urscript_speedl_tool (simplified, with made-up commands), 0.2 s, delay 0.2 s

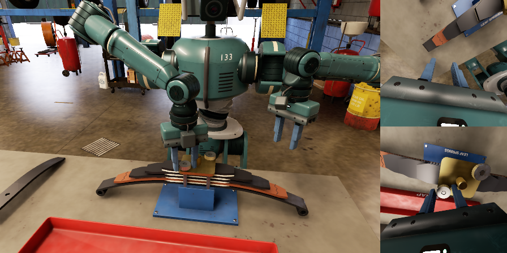R -14 378 532, 0 100 0, 96 0 28, 39. L 256 325 565, 0 100 0, -58 0 81, 39. Base. Camera 540, 0 45 89, 100 0 0

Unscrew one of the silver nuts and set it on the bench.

right: speedl(in_tool([0.000, 0.000, 0.000, 0.03, -0.02, 2.08]), a=5)
right: rq_move(165)
left: speedl(in_tool([0.000, 0.000, 0.000, 0.00, 0.00, 0.00]), a=5)
left: rq_move(165)
set_base([0.000, 0.000, 0.00])
